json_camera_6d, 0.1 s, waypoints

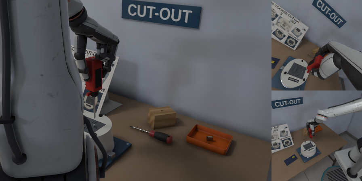R -135 -57 815, -5 91 41, 62 -30 73, 36, tips 21 38 176, 33 95 178, 9 95 178, -14 61 80, -31 60 72. Base. Camera 590, 5 -92 -39
{"arm": {"position": [-0.135, -0.057, 0.815], "rotation": [-0.787, -0.287, 0.546, 0.615, -0.297, 0.730], "gripper": 0.036, "thumb": [0.021, 0.038, 0.176], "index": [0.033, 0.095, 0.178], "middle": [0.009, 0.095, 0.178], "ring": [-0.014, 0.061, 0.080], "little": [-0.031, 0.060, 0.072]}, "base": [0.000, 0.000, 0.000]}

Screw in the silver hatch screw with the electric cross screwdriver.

{"arm": {"position": [-0.138, -0.051, 0.816], "rotation": [-0.788, -0.285, 0.546, 0.613, -0.284, 0.737], "gripper": 0.021, "thumb": [0.024, 0.064, 0.169], "index": [0.032, 0.081, 0.174], "middle": [0.008, 0.081, 0.173], "ring": [-0.014, 0.062, 0.079], "little": [-0.031, 0.060, 0.072]}, "base": [0.001, 0.000, 0.000]}
